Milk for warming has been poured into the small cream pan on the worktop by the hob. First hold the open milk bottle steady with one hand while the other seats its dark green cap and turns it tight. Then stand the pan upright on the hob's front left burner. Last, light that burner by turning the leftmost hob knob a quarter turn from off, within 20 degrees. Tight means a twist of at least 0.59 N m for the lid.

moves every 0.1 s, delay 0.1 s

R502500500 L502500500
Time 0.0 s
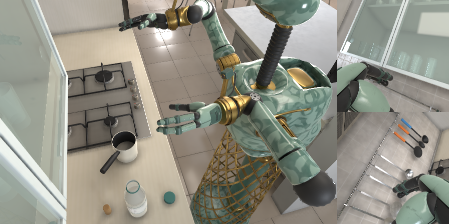C549 R469594418428495431433534567081t513490603i518589604m503590605e536610477 L496599334403519518524542588081t513510603i518411604m503411605e568613299

R502499500
R501497499501500502500
R499493497501499505500
R498490494502498508500
R498486491504498512500
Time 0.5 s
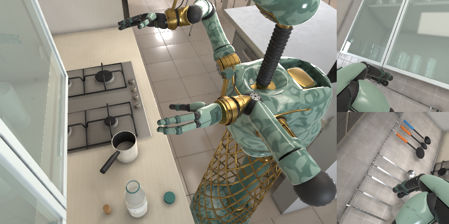C549 R469592417429493430432531566081t513490603i518589604m503590605e536610477 L497599334403519518524542588081t513510603i518411604m503411605e569613299

R498482488505497515500
R499480485507496517500
R501479481508494519500
R504479475510493522500
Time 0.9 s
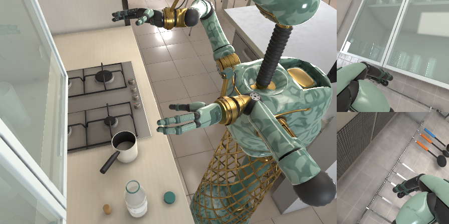C549 R468584412435484426425510565081t513490603i518589604m503590605e534609475 L496599334403519518524542588081t513510603i518411604m503411605e569613299

R508480471513492524500
R512483466515490525500
R515489461517488525500
R519497457520488526500
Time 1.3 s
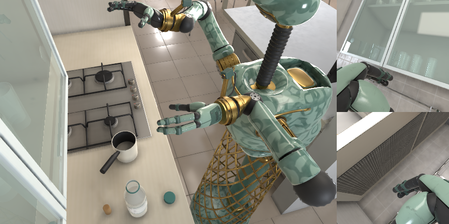C549 R471575398452479415420471553081t513490603i518589604m503590605e530607471 L496599334403519518524542588081t513510603i518411604m503411605e569613299

R522505455522487527500
R523515454525486526500
R524526455527487525500
R523535457529488525500e485503485
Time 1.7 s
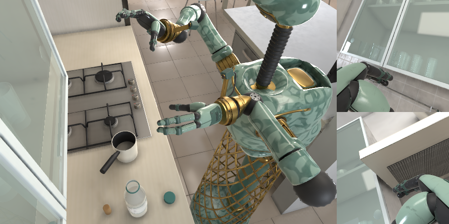C549 R480578378475495403434428520081t513490603i518589604m503590605e524607465 L496599334403519518524542588081t513510603i518411604m503411605e569613299

R521543461530488525500e486503485
R519552465531488524500e485505485
R524564466535486517500e484506482
R533573469539484504500e485505480
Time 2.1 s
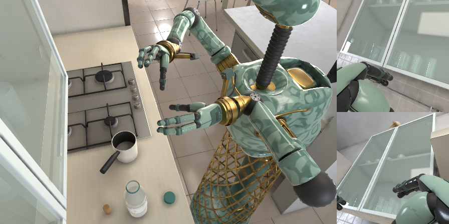C549 R489598360487532406466410473081t513490603i518589604m503590605e518608459 L497599334403519518524542588081t513510603i518411604m503411605e569613299

R538573479539485493500e487504479
R536567490538490490500e488505479
R529560499535496493500e488506480
R520551506531501496500e489506481
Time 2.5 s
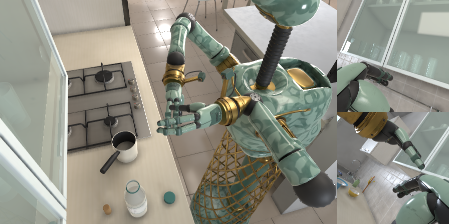C549 R506635351508583444476447418081t513490603i518589604m503590605e513609448 L497599333403519518524541588081t513510603i518411604m503411605e569613299

R513543510528504498500e491506482
R508535512524505500500e493506483
R505527512520506502500e495505485
R502520511516507503500e496504486
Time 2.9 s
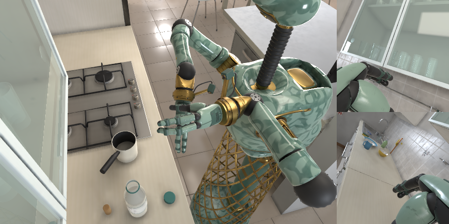C549 R510652355508597477470480407081t513490603i518589604m503590605e511610442 L497599333403519518524541588081t513510603i518411604m503411605e569613299

R501515510513506503500e496504489
R500511508510505503500e496504491
R500507506506504503500e497503493
R500503505503503502500e499502496
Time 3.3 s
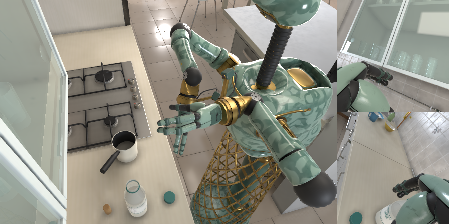C549 R510659359502600497462498408081t513490603i518589604m503590605e509612438 L497599333403519518524542588081t513510603i518411604m503411605e569613299

R501501503502501501500
R501500502
hold
hold
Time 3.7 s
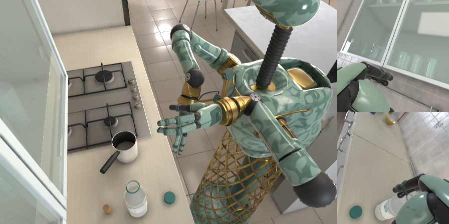C549 R509660360500600500460500408081t513490603i518589604m503590605e509612437 L497599333403519518524541588081t513510603i518411604m503411605e569613299

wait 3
R502500502
R502500503
hold
hold
R500511498t500501501i500499501m500498500 L491499493506499506500
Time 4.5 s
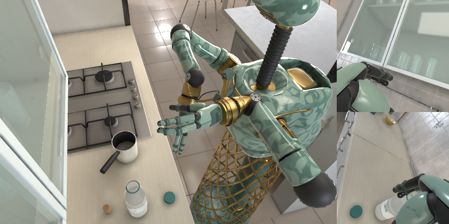C549 R510660361500600500460500408081t513490603i518589604m503590605e510612437 L497599333403519518524541588081t513510603i518411604m503411605e569613299

R497524494t500505501i500495501m500495500 L479499482513499513500
R494534490t500504501i500495501m500495500 L469504470517500520500
R492540488t500506501i500496500m500495500e489520484 L463513463518501524500
R493542488i500500499m500495500e488524483 L465527464514504523500
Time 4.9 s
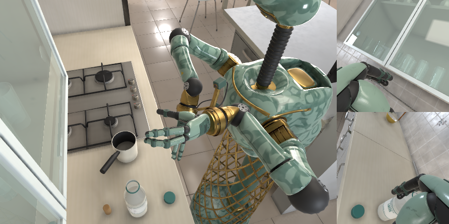C549 R508669358500600500460500408079t513493604i518583606m503586605e508615433 L488599326402498519517530594081t513510603i518411604m503411605e565619297

R494542489499500500500i500502499e490525482 L471540471509508520500
R494541489i500503498e492527482 L480550482504512513500
R495541490i500503498 L487556492500515506500
R495542490i500503498 L494558499498516500500
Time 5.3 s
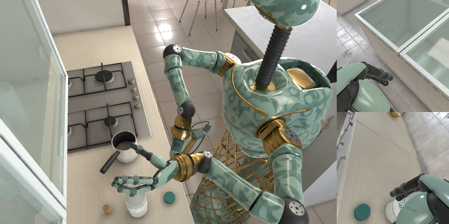C549 R504688351501600500460500408070t513497605i517579607m504581605e503626425 L474615312409468527521521595081t513510603i518411604m503410605e562634292

R494541490t500505501i500504499m500498500 L499559503498516496500
R495535491t500501500i500505498m500499500 L502559505498515492500
R496526494i500503498m500501500 L505558507498515490500
R497514498t500498499i500502498m500501500 L510557508499515488500
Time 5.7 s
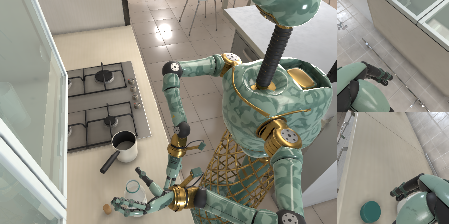C549 R501707346500600500460500408068t513500605i517580607m504580605e503640417 L473645313418475551547520586081t513510603i518411604m503410605e566645290

R500504501i501502499 L513556509499514487500
Ri501503498 L516555508499513486500
Ri501504498 L519553508499512485500
Rt500504501i500506499m500499500 L518545507500510486500
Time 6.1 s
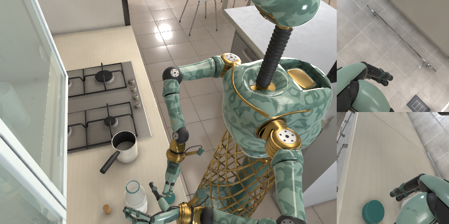C549 R501709345500600500460500408069t513498604i518579607m504581605e503640417 L478668316426489566565511575081t513510603i518411604m503410605e568649290

Rt500513501i500501500m500496500 L514534505500507489500
Rt500499500i500503498m500501500 L508518503499504494500e501504500
Ri500500499m500501500 Le501503500
Rt500493499i500501499
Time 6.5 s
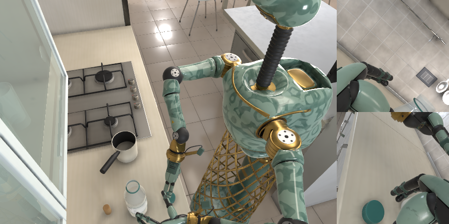C549 R501709345500600500460500408063t513505605i518582607m504579605e503641417 L484683317433500574574500567081t513510603i518411604m503410605e570651290

Ri500502499
Ri500503498
Ri500505498 L501499502
Rt500506501i500504499m500498500 L501499503
Rt500513501i500501500m500496500 L501498504
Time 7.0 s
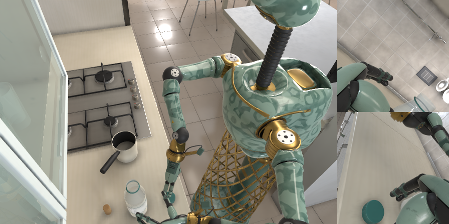C549 R501709345500600500460500408069t513498604i518579607m504581605e503640417 L484683318433500574574500567081t513510603i518411604m503410605e570651290

Rt500499500i500505498m500501500
Ri500501498m500502500
hold
hold
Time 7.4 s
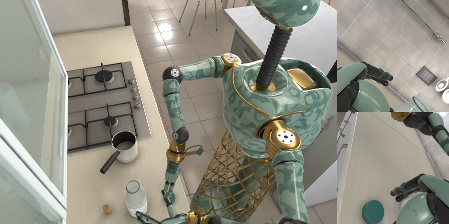C549 R501709345500600500460500408068t513500605i517581606m504580605e503640417 L484683318433500574574500567081t513510603i518411604m503410605e570651290

R499505498t500504500i500499499m500495500 L497508505
R497511495t500501500m500499500 L492517509
R496515492t500508501i500494501m500497500 L486524511
R496517491t500502500i500496500m500498500 L483528513
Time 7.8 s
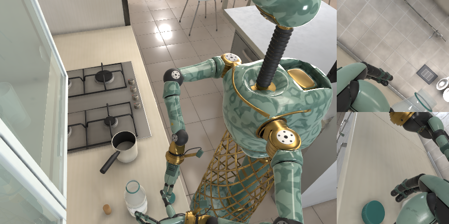C549 R500712344500600500460500408066t513501605i517580605m504578605e503642415 L482687320433500574574500567081t513510603i518411604m503410605e566653291

R497517493t500509501i500493501m500496500 L483525516
R498516496t501519499i500488500m500493500 L484520518
R500514499t500502500i500497500m500498500 L485514519
R503512501t500494499i500504499m500501500 L486508519
